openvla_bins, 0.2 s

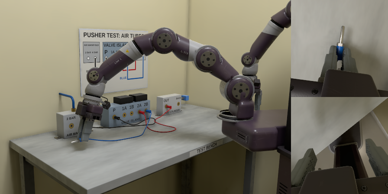R 462 52 1394, -1 98 18, 97 -4 23, 94. L -225 145 1104, -23 97 -4, -71 -14 69, 14. Base. Camera 393, 1 -98 -18

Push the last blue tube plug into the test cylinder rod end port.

128 128 128 128 128 128 255 150 116 152 128 147 131 0 128 128 128
